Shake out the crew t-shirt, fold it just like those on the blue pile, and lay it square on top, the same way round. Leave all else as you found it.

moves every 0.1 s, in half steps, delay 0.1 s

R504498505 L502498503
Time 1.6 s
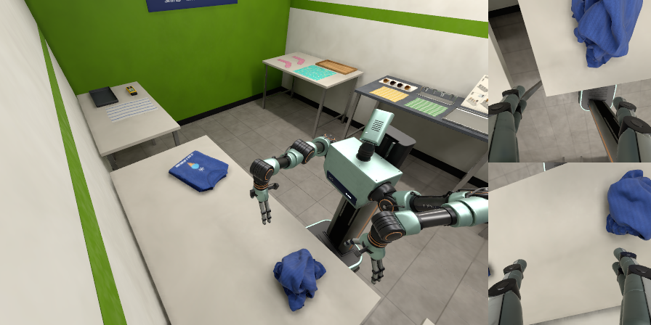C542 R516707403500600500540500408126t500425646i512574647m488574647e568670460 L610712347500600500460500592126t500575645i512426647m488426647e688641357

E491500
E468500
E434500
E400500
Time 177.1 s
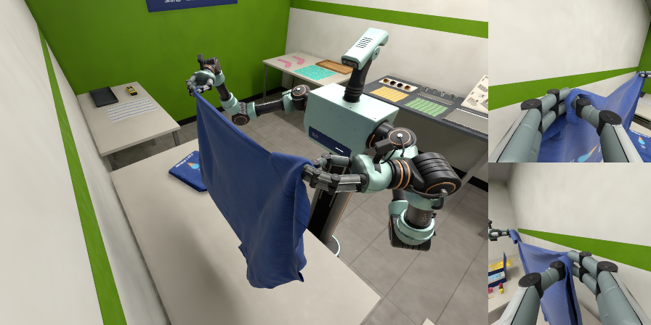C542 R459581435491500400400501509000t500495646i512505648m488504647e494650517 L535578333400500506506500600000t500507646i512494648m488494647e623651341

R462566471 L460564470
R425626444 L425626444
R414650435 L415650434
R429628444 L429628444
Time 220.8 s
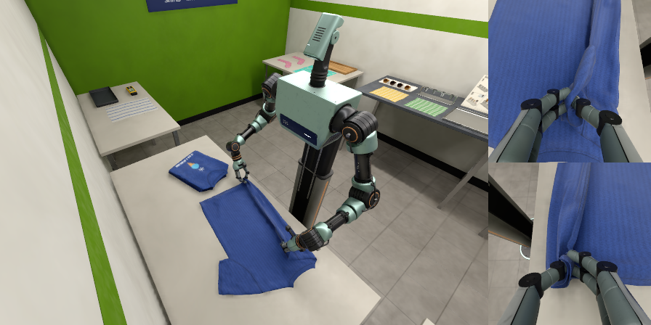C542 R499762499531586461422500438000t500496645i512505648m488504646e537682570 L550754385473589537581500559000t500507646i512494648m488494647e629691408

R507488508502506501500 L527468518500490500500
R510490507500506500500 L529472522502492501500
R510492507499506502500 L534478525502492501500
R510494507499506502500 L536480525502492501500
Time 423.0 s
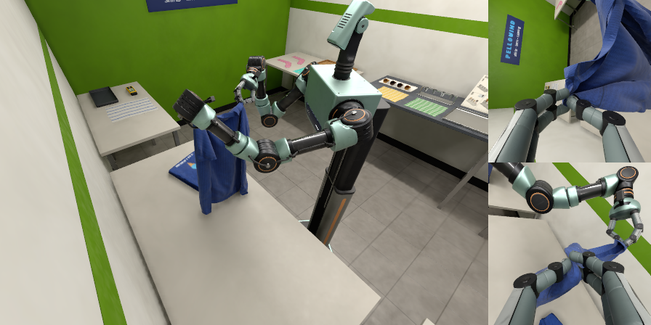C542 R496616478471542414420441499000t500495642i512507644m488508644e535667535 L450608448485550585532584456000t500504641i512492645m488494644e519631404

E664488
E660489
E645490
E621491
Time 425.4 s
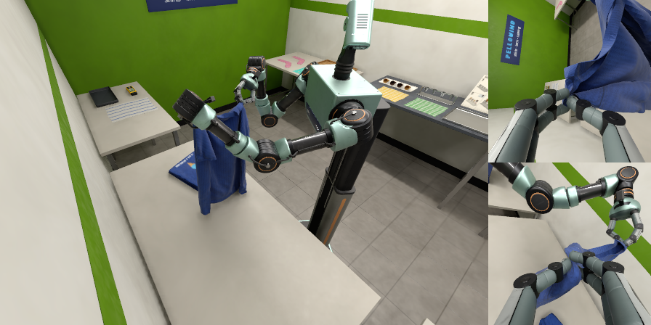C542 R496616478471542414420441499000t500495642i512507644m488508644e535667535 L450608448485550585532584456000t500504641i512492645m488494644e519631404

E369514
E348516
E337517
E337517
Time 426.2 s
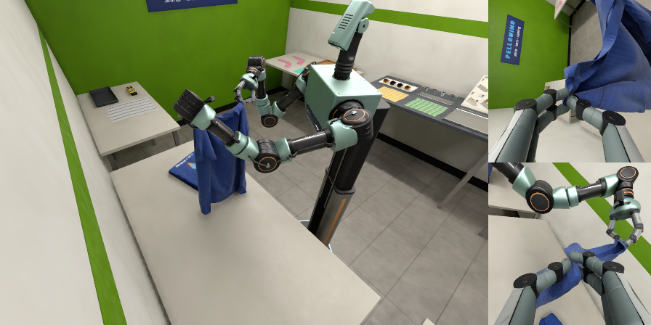C542 R496616478471542414420441499000t500495642i512507644m488508644e535667535 L450608448485550585532584456000t500504641i512492645m488494644e519631404

hold
hold
hold
hold
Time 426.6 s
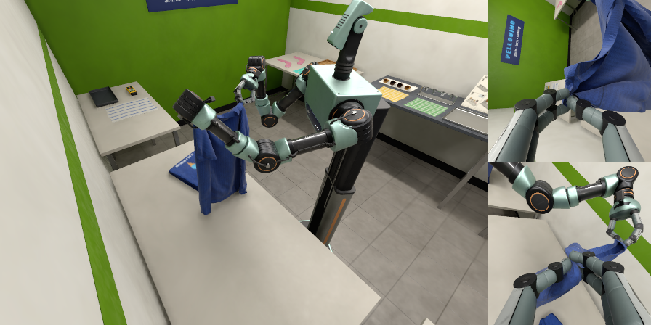C542 R496616478471542414420441499000t500495642i512507644m488508644e535667535 L450608448485550585532584456000t500504641i512492645m488494644e519631404

hold
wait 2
B499501501
B495506505
B488513512
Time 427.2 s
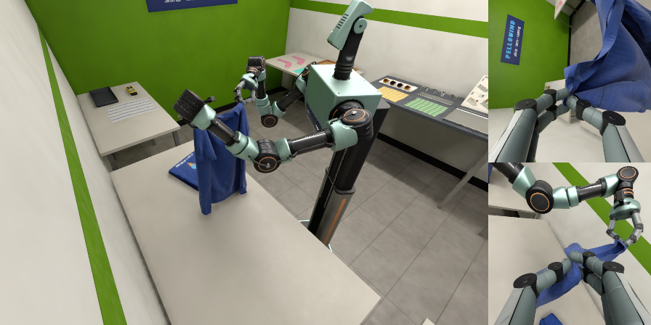C542 R496616478471542414420441498000t500495642i512507644m488508644e535667534 L450608448484550585533584456000t500504641i512492645m488494644e520631403

B480522520
B472529527
B466537533
B460542538
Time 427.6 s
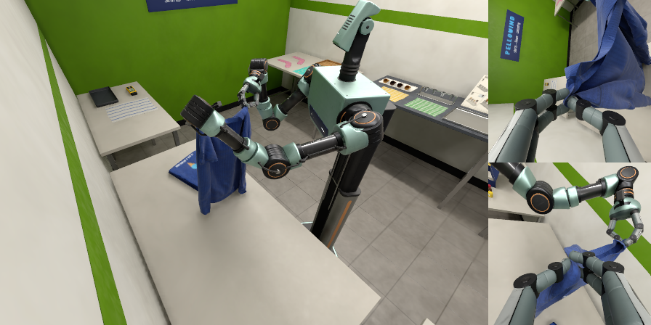C542 R503616467475541412420441495000t500495642i512507644m488508644e540667524 L458608435480551584535584458000t500504641i512492645m488494644e531631392

B456546542
B452549545
B451550547
B451550548
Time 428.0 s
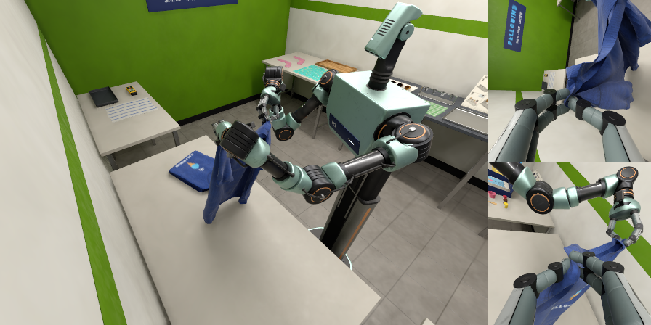C542 R528616433487542410421441484000t500495642i512507644m488508644e558667493 L488608395469550581540584463000t500504641i512492645m488494644e568631361

B450551549
B451551547
B455547543
B459543540
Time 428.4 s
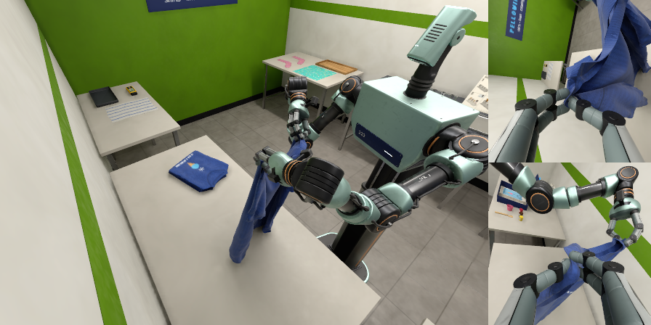C542 R552616407498542409424441475000t500495642i512507644m488508644e572667473 L517608364460550577544584468000t500504641i512492645m488494644e596631343

B465537535
B472530528
L492500512500502500500 B479523521
B485516515
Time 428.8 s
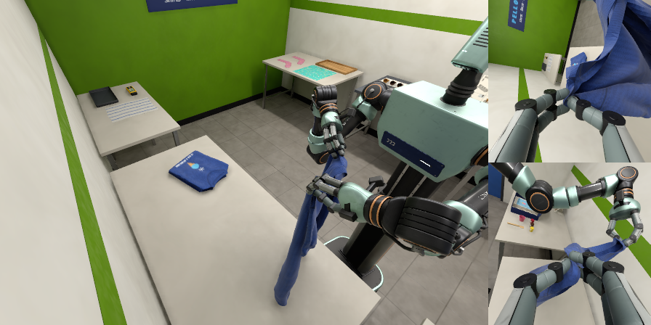C542 R577615386507542409427440467000t500495642i512507644m488508644e589667455 L546608340452550572547584473000t500504641i512492645m488494644e626631328

L493500508500500500500
L500498504
hold
hold
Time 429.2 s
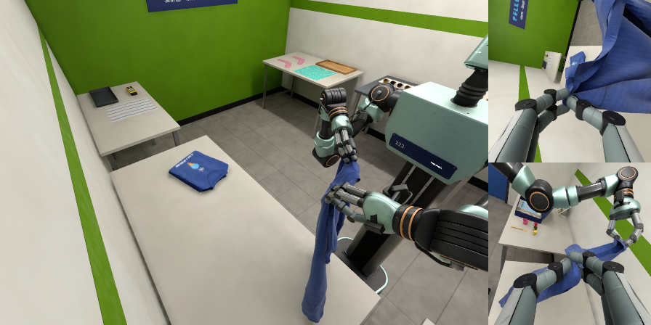C542 R582616382509542410428441465000t500495642i512507644m488508644e593667451 L553608336450549571547584474000t500504641i512492645m488494644e634631325

hold
hold
hold
hold
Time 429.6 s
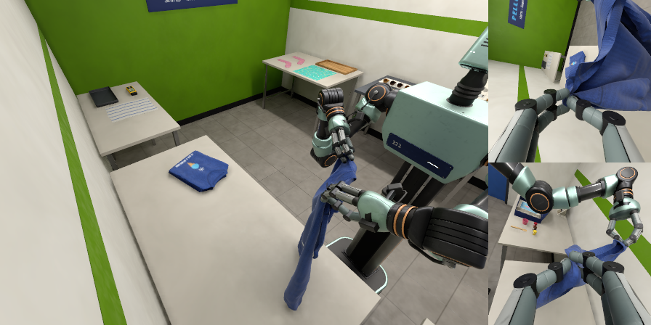C542 R582616383509542410427441465000t500495642i512507644m488508644e593667451 L552608336451550571547584474000t500504641i512492645m488494644e634631325

hold
hold
hold
L503498502
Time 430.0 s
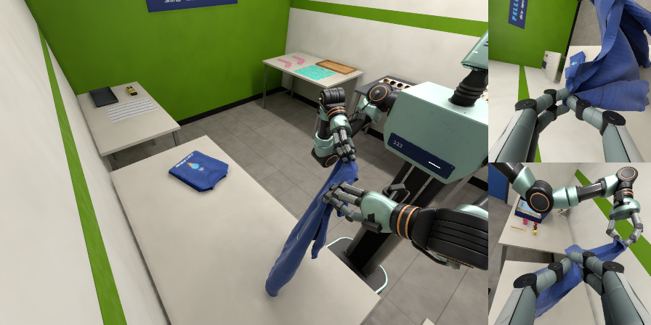C542 R582616383509542410428441465000t500495642i512507644m488508644e593667451 L552608336451550571547584474000t500504641i512492645m488494644e634631325

hold
hold
hold
hold
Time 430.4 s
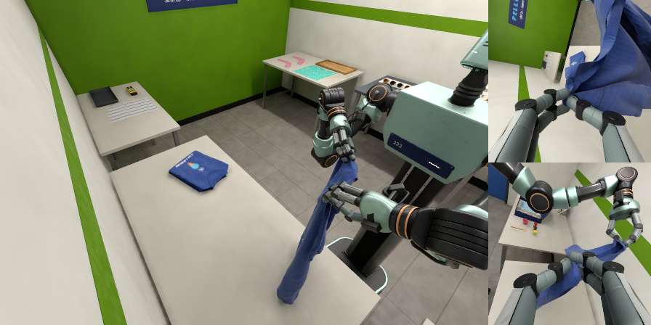C542 R582616383509542410428441465000t500495642i512507644m488508644e593667451 L553608336451550571547584474000t500504641i512492645m488494644e634631325

hold
hold
hold
hold
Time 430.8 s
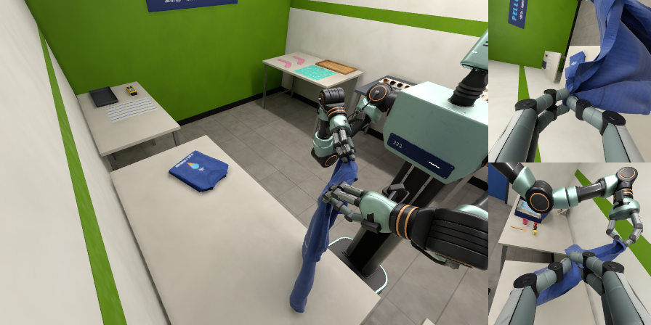C542 R582616383509542410427441465000t500495642i512507644m488508644e593667451 L552608336451550571547584474000t500504641i512492645m488494644e634631325

hold
hold
hold
hold
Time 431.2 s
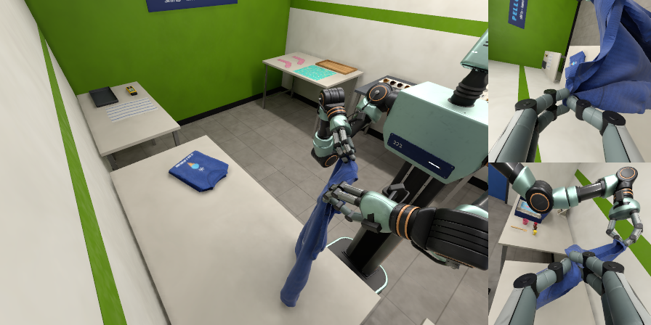C542 R582616383509542410427441465000t500495642i512507644m488508644e593667451 L553608336451550571547584474000t500504641i512492645m488494644e634631325

hold
hold
hold
hold
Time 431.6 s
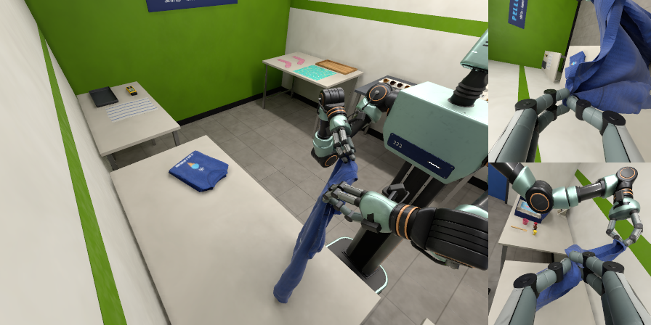C542 R582616383509542410427441465000t500495642i512507644m488508644e593667451 L552608336451550571547584474000t500504641i512492645m488494644e634631325

hold
hold
hold
hold
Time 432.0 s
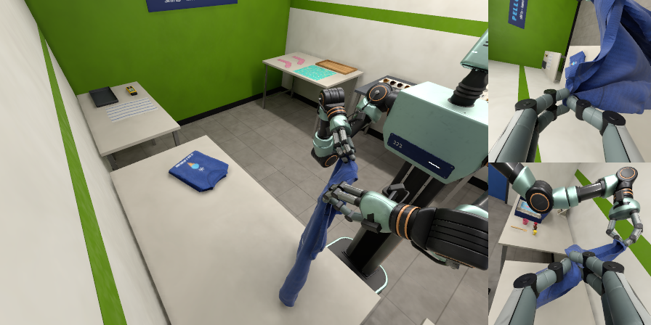C542 R582616383509542410427441465000t500495642i512507644m488508644e593667451 L552608336451550571547584474000t500504641i512492645m488494644e634631325

hold
hold
hold
hold
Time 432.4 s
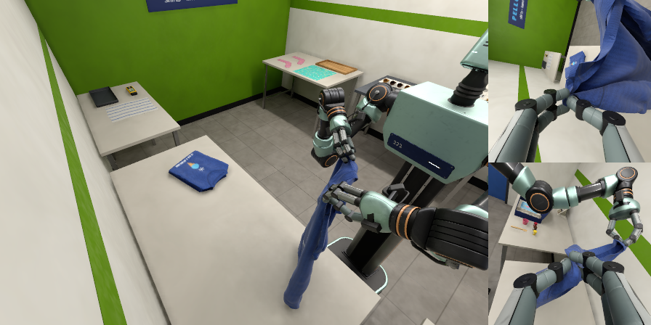C542 R582616383509542410427441465000t500495642i512507644m488508644e593667451 L552608336451550571547584474000t500504641i512492645m488494644e634631325

hold
hold
hold
hold
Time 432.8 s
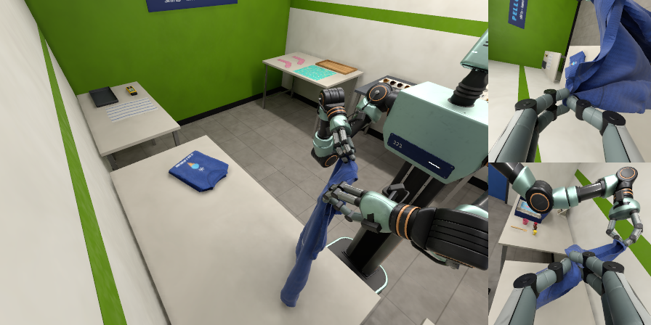C542 R582616383509542410427441465000t500495642i512507644m488508644e593667451 L552608336451550571547584474000t500504641i512492645m488494644e634631325

hold
hold
hold
hold
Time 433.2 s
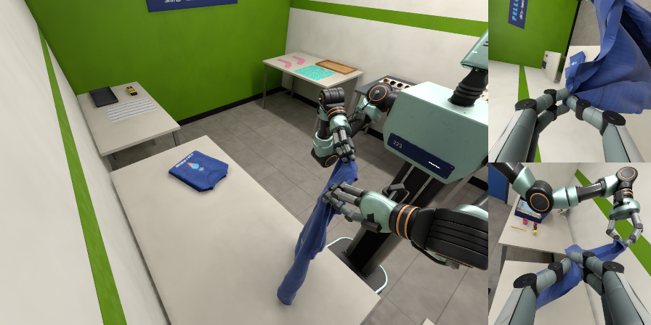C542 R582616383509542410427441465000t500495642i512507644m488508644e593667451 L552608336451550571547584474000t500504641i512492645m488494644e634631325

hold
hold
hold
hold
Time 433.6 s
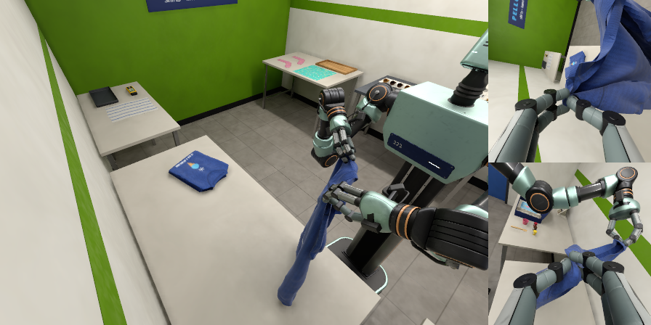C542 R582616383509542410427441465000t500495642i512507644m488508644e593667451 L552608336451550571547584474000t500504641i512492645m488494644e634631325

hold
hold
hold
R500520504503508499500 L500520504498500499500
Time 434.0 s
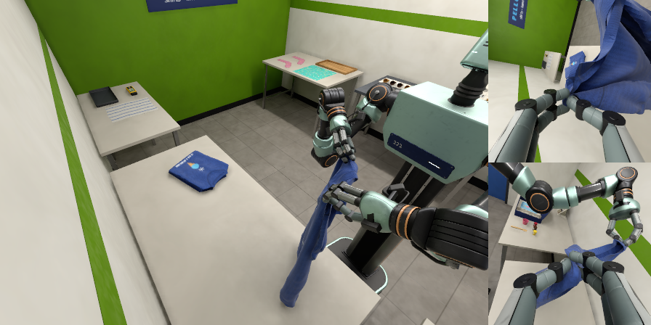C542 R582616383509542410427441465000t500495642i512507644m488508644e593667451 L552608336451550571547584474000t500504641i512492645m488494644e634631325

R496542507507514499500 L493542508497500496500
R492554510510518499500 L491556509497500494500
R490554510511518497500 L488554509497498494500
R479554513511520497500 L481554514494498494500
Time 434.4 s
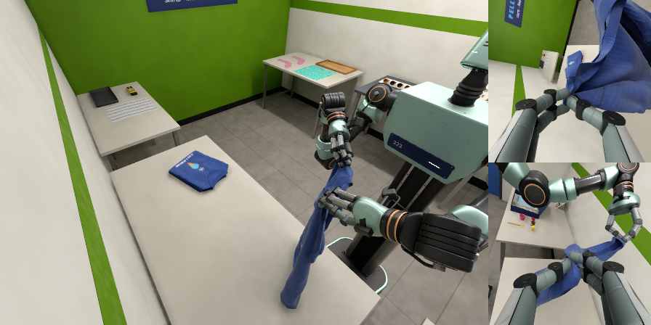C542 R580623384503545411424442469000t500495642i512507644m488508644e599671451 L551615337452552571549583473000t500504641i512492645m488494644e634634327

R470554520510520499500 L470554520494498494500
R461554524510520499500 L463554525496500495500
R459554528510518499500 L460554526496498495500
R460554526510518499500 L463554525496498495500
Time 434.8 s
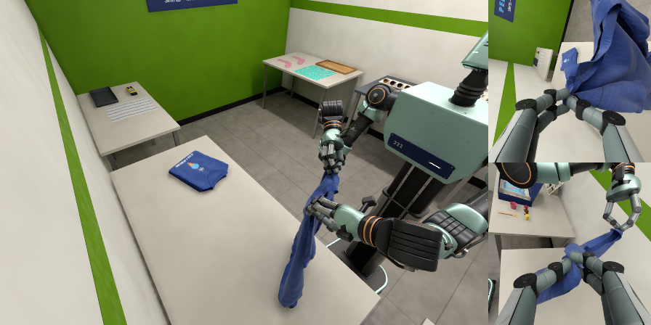C542 R573636387490552415419446476000t500495642i512507644m488508644e605677461 L544628341454556569553580471000t500504641i512492645m488494644e632637333

R463554525510520499500 L464556523496498495500
R471552518510520499500 L471554518496500495500
R476554514510520499500 L476554514494498494500
R480554512510518499500 L480552512494498494500
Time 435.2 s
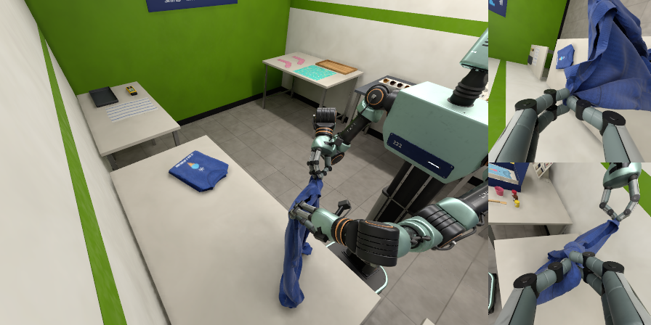C542 R565647392480558421416449484000t500495642i512507644m488508644e611680467 L537640345456560567556577468000t500504641i512492645m488494644e630636337

R479556513510520499500 L482556513496498495500
R481554514510520499500 L481554514496498495500
R481554514510520499500 L481554514496498495500
R479554513510518499500 L479554513496498495500
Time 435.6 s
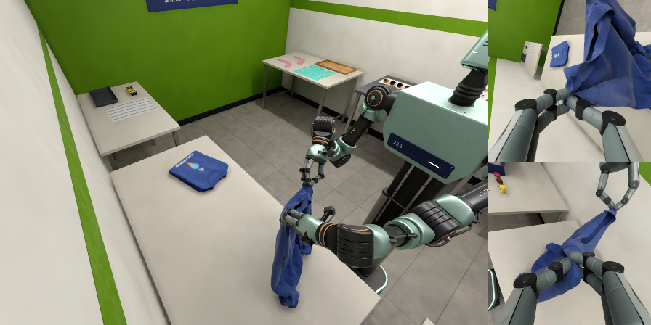C542 R560659395471563428413451492000t500495642i512507644m488508644e620683466 L532652348457564564559573467000t500504641i512492645m488494644e628635340

R482552513510518499500 L482552513496500495500
R489530508505512498500 L491532509
R498510503 L500508504498498499500
L504498500
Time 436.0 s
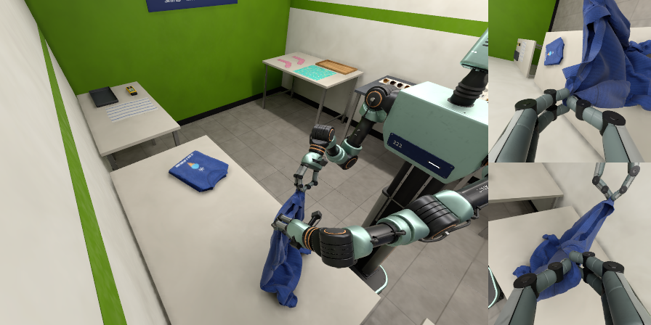C542 R557668397465567435412452498000t500495642i512507644m488508644e625684465 L528661350459566563561571465000t500504641i512492645m488494644e627632340

hold
hold
hold
hold
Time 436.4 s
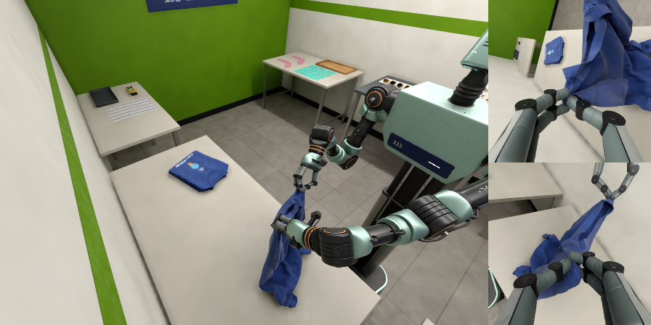C542 R557668397465567435412453498000t500495642i512507644m488508644e625684465 L528661350459566562562571465000t500504641i512492645m488494644e627632341

hold
R503498499 L504496500
hold
L506496501
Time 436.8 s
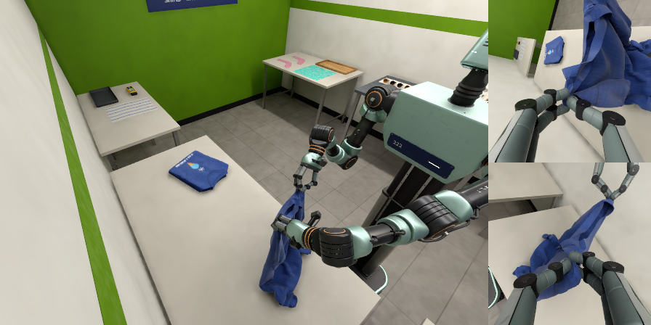C542 R557668397465567435412453498000t500495642i512507644m488508644e625684465 L528661350459566562562571466000t500504641i512492645m488494644e627632341

hold
hold
hold
B502497499
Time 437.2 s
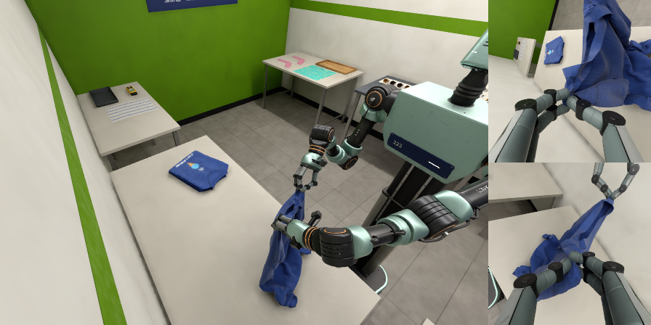C542 R557668397465567435412453498000t500495642i512507644m488508644e625684465 L528661350459566562562571466000t500504641i512492645m488494644e627632341

B509487496
B519474491
R492500507 B527462487
B532455485
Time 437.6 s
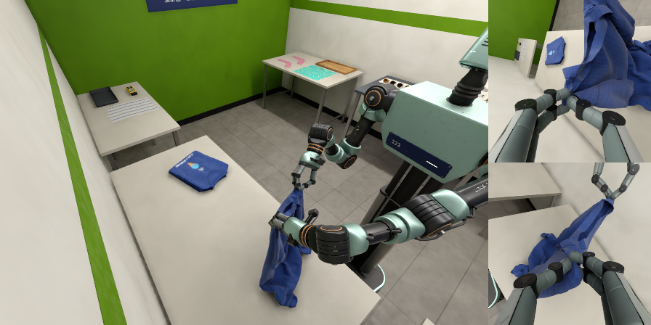C542 R551667401463567436412452500000t500495642i512507644m488508644e616684471 L522660354459566563561571465000t500504641i512492645m488494644e615632347

B532454485
R499498506500500500500 B529459486
B521470490
R521492494 B510485495
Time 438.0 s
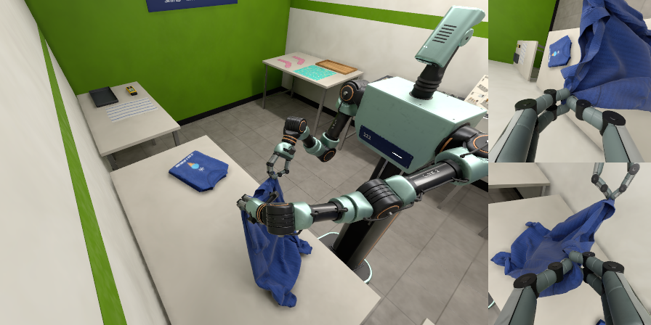C542 R526669419462567437412453503000t500495642i512507644m488508644e600684482 L495662374463567564560570462000t500504641i512492645m488494644e594633359

hold
hold
hold
L498500504
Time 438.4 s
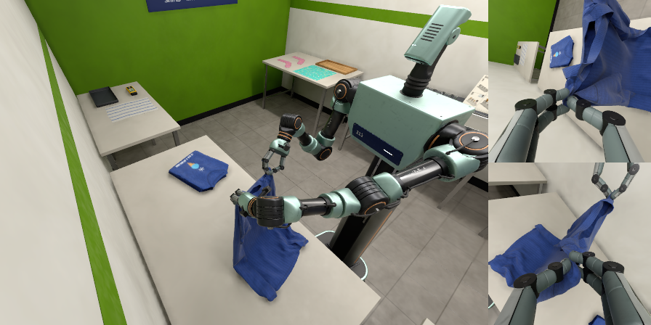C542 R528667419461567437412452504000t500495642i512507644m488508644e600684482 L497660374462566565559571462000t500504641i512492645m488494644e594633359

R488504507
hold
hold
hold
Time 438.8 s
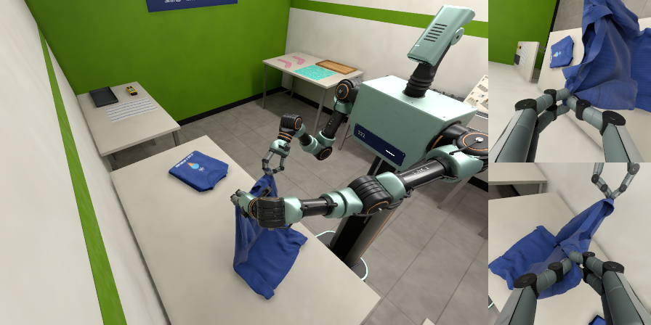C542 R525668420461568437412453504000t500495642i512507644m488508644e599684483 L494661375463567565560571462000t500504641i512492645m488494644e593632359

hold
hold
hold
hold
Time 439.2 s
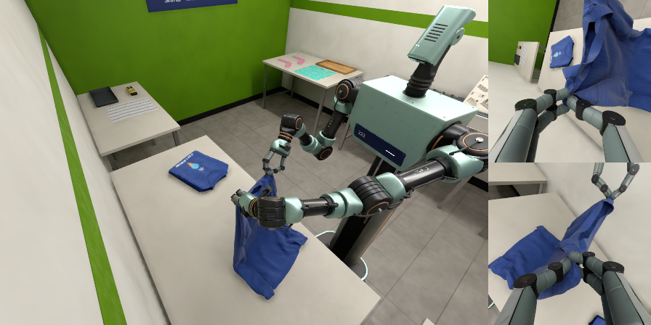C542 R527668420461567437412452504000t500495642i512507644m488508644e599684483 L496661374463566565559571462000t500504641i512492645m488494644e593632359

hold
hold
hold
hold
